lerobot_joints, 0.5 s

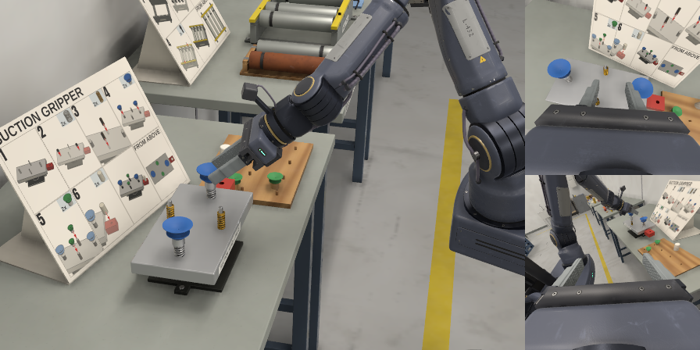R joints 18 18 4 102 48 89 68, 394 -135 321, -13 95 -27, 98 8 -20, 110. L joints -33 44 -88 116 118 31 78, 487 482 188, 66 40 -63, 52 -86 0, 48. Torso joints 524. Camera -351 1575 951, 49 -72 -49, -82 -57 1
{"right_j1.pos": 17.6, "right_j2.pos": 17.6, "right_j3.pos": 3.7, "right_j4.pos": 102.0, "right_j5.pos": 47.5, "right_j6.pos": 89.4, "right_j7.pos": 68.4, "right_grip.pos": 100, "left_j1.pos": -32.8, "left_j2.pos": 44.4, "left_j3.pos": -87.6, "left_j4.pos": 115.9, "left_j5.pos": 117.5, "left_j6.pos": 30.9, "left_j7.pos": 77.9, "left_grip.pos": 43, "t1.pos": 524.3}

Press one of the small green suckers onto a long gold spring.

{"right_j1.pos": 17.6, "right_j2.pos": 17.6, "right_j3.pos": 3.7, "right_j4.pos": 102.1, "right_j5.pos": 47.5, "right_j6.pos": 89.3, "right_j7.pos": 68.3, "right_grip.pos": 100, "left_j1.pos": -42.5, "left_j2.pos": 53.2, "left_j3.pos": -84.5, "left_j4.pos": 125.1, "left_j5.pos": 131.0, "left_j6.pos": 39.6, "left_j7.pos": 66.5, "left_grip.pos": 43, "t1.pos": 524.4}
